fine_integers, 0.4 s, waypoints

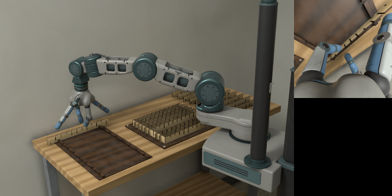R 712 299 54, 10 -2 -99, 98 -17 10, 21, tips 0 -20 157, 124 0 138, 0 20 158, -124 0 138. Base. Camera -581 1227 776, 64 -67 -37, -73 -68 -4
71225,29902,5394,23408,19728,997,2077,0,-1966,15741,12372,0,13843,0,2011,15754,-12390,0,13826,0,0,0

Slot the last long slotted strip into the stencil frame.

71348,29838,3279,23414,19729,1022,577,0,-1167,15741,12366,0,13779,0,1221,15753,-12398,0,13845,12,0,-2
